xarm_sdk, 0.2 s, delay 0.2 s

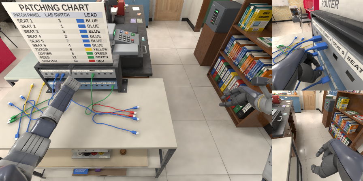R 458 -372 1058, 28 45 -85, 85 -53 0, 15, tips 15 25 124, 15 68 125, 6 43 74, -10 40 66, -22 39 59. L 695 427 897, 58 2 -81, -2 -100 -4, 0, tips 13 -40 123, 15 -62 126, 7 -46 63, -10 -43 56, -22 -42 51. Base. Head 0 47. Camera 112 -1 1494, 68 0 -73, 0 -100 0
right.set_servo_cartesian([458.2, -371.5, 1058.3, 180.0, -32.2, 57.8])
right.set_gripper_position(134)
right.move_thumb(15.4, 25.4, 124.4)
right.move_index(15.3, 67.9, 125.5)
right.move_middle(6.1, 43.0, 73.9)
right.move_ring(-9.8, 40.2, 65.8)
right.move_little(-21.5, 39.1, 59.2)
left.set_servo_cartesian([694.6, 427.1, 897.3, -177.1, -35.6, -3.0])
left.set_gripper_position(0)
left.move_thumb(13.0, -40.3, 123.4)
left.move_index(15.2, -62.1, 125.8)
left.move_middle(6.6, -45.6, 62.9)
left.move_ring(-10.1, -43.1, 55.9)
left.move_little(-21.8, -41.6, 51.1)
base.move(0.0, 0.0, 0.0)
head.move(0.0, 47.0)

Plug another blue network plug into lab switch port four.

right.set_servo_cartesian([458.6, -371.2, 1058.2, 180.0, -32.1, 57.8])
right.move_thumb(15.5, 25.3, 124.4)
right.move_index(15.1, 67.2, 125.1)
right.move_middle(6.1, 43.1, 74.0)
right.move_ring(-9.8, 40.1, 65.8)
right.move_little(-21.3, 39.2, 59.2)
left.set_servo_cartesian([692.0, 426.9, 897.3, -177.1, -35.5, -3.3])
left.set_gripper_position(5)
left.move_thumb(16.3, -46.3, 120.4)
left.move_index(17.2, -49.2, 120.8)
left.move_middle(6.6, -43.6, 69.9)
left.move_ring(-10.1, -42.1, 59.9)
left.move_little(-21.8, -40.6, 54.1)
head.move(-0.2, 46.9)
